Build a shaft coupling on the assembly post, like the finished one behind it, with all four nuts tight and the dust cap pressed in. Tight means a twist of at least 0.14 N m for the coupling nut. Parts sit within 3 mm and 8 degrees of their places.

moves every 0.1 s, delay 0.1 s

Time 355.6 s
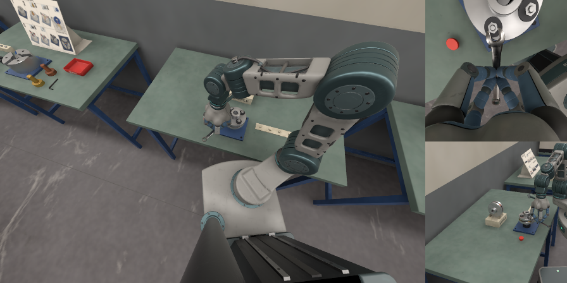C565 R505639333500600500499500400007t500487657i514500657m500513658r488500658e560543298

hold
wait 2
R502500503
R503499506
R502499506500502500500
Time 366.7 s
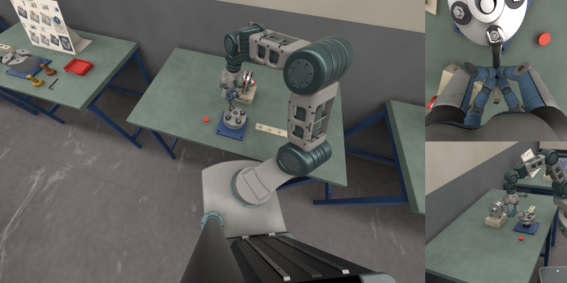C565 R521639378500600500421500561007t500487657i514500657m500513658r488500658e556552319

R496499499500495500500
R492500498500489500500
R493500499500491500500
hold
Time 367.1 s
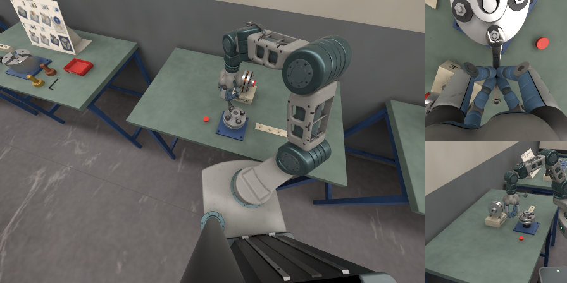C565 R519639378500600500415500552007t500487657i514500657m500513658r488500658e555552319

R498499502
R497499504
R496500506
R496500506
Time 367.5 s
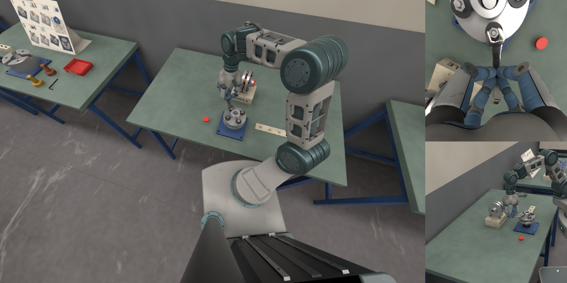C565 R518639380500600500415500552007t500487657i514500657m500513658r488500658e554552321

R497500504
hold
hold
hold
R500494500
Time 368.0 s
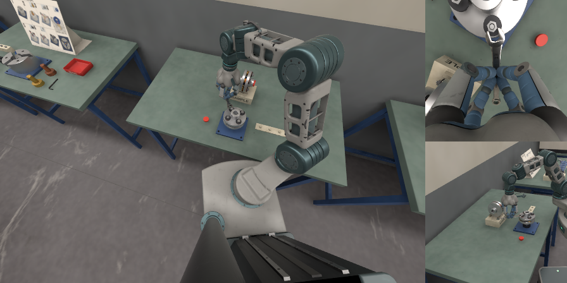C565 R518639381500600500415500552007t500487657i514500657m500513658r488500658e553553322

R500486500500502500500
R502474499500509500500
R505465498500517500500
R514460496500522500500
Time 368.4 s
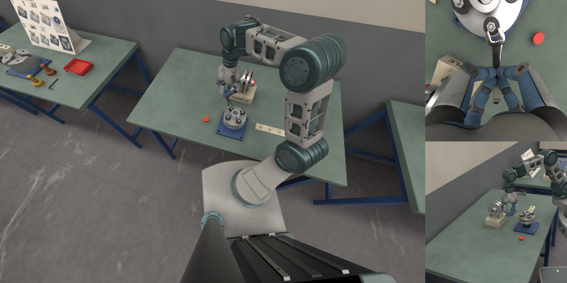C565 R518633380500600500417500556007t500487657i514500657m500513658r488500658e554551320

R523461493500525500500
R533469489500526500500
R540479486499526500500
R544491485499525500500
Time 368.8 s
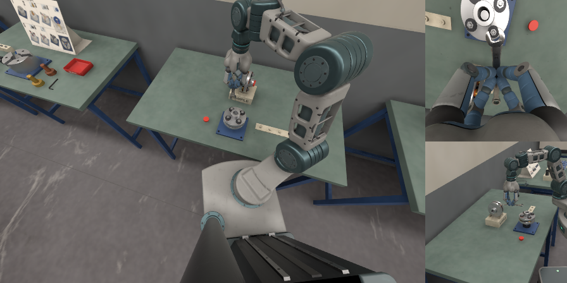C565 R527618378500600501442499581007t500487657i514500657m500513658r488500658e561547313

R545501485499525500500
R542515486500526499500
R535527488500526499500
R524536492500524500500e509505493
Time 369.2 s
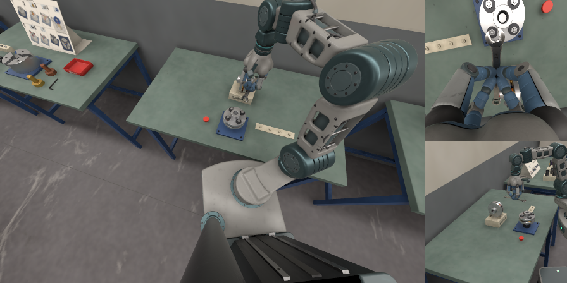C565 R545618371500600500477500597007t500487657i514500657m500513658r488500658e569545304

R514538496500522500500
R507532497500518500500
R502523499500512500500
R500512500500506500500
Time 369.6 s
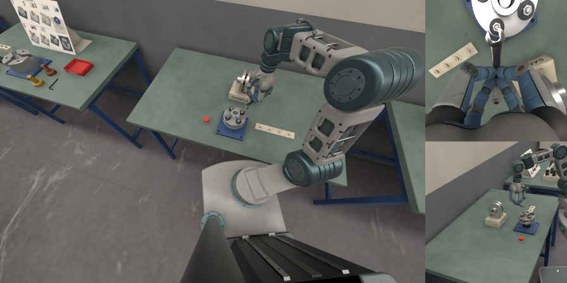C565 R553634369500600500511500599007t500487657i514500657m500513658r488500658e571547303

hold
R500500500
hold
R500500500500499500500
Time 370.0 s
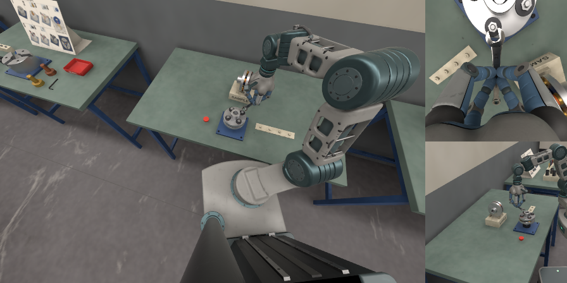C565 R553636369500600500514500599007t500487657i514500657m500513658r488500658e571547303

R499503503500497500500
R499507506500495500500
R499507505500496500500
R499505501
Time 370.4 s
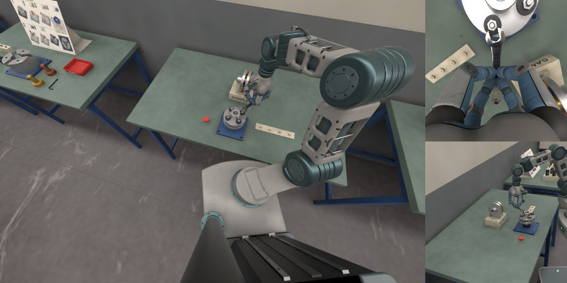C565 R552638370500600500509500600007t500487657i514500657m500513658r488500658e571547305

R498502496
R497500495
R498499496
R499500498
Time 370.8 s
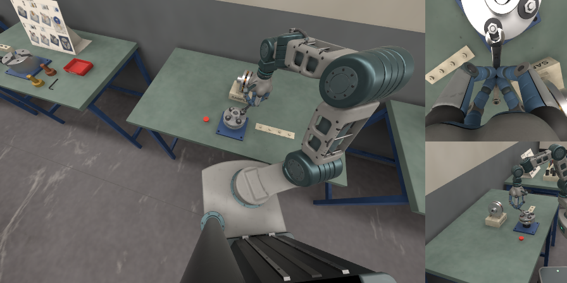C565 R551639369500600500509500600007t500487657i514500657m500513658r488500658e570547305

hold
R500500500
hold
R498500497
R496500494
R498499494500501500500
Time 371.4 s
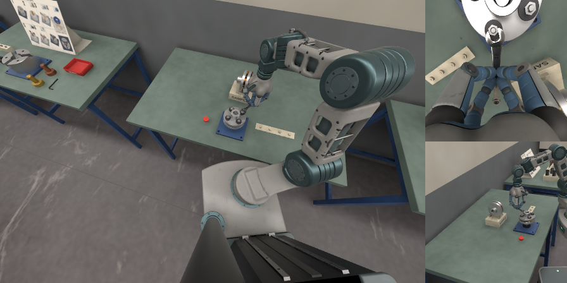C565 R551639368500600500509500600007t500487657i514500657m500513658r488500658e570547303

R500500496500504500500
R504500495500509500500
R505500492500514500500
R506500490500517500500
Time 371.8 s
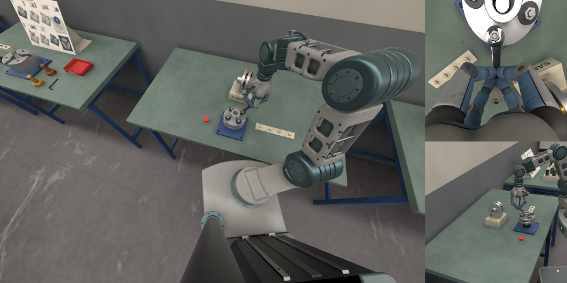C565 R551639366500600500516500599007t500487657i514500657m500513658r488500658e571547302

R506500490500518500500
R505500490500518500500
R504500490500518500500
R503500490499518500500
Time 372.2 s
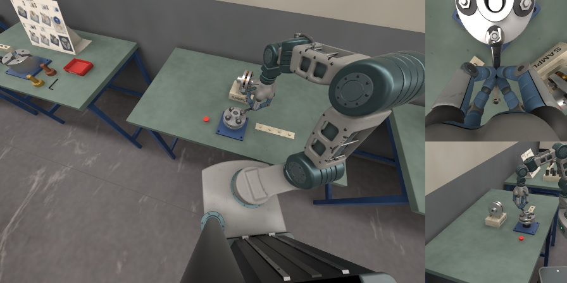C565 R554639362500600501544500590007t500487657i514500657m500513658r488500658e572545297

R503499489499517500500
R502499489500517499500
R501500489500518499500
R501500489499518500500
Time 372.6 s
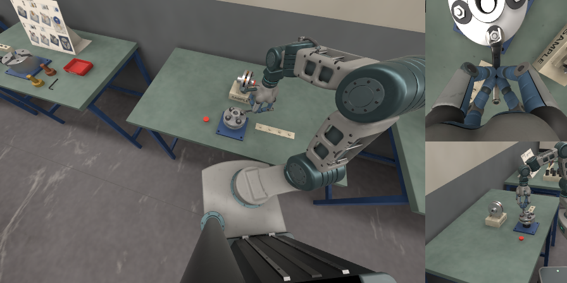C565 R555639357500600500563500578007t500487657i514500657m500513658r488500658e573544294

R500500489499518500500
R499500489500518500500
R499500489500518500500
R498500489499518500500
